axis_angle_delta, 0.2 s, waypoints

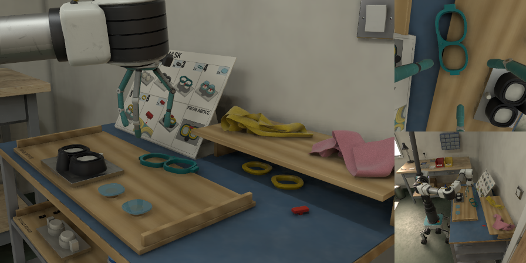R 597 -83 108, 1 0 -100, -97 23 -1, 107, tips 0 -60 200, 52 30 199, -52 30 199. Base. Camera 89 -921 380, 60 75 -28, 78 -63 1

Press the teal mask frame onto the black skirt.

position: 2.4 -0.8 -2.3; rotation: -0.01 0.04 -1.00 1.1; gripper: 10.8; thumb: 0.0 0.0 0.0; index: 0.0 0.0 0.0; middle: 0.0 0.0 0.0
base: 0.0 0.0 0.0
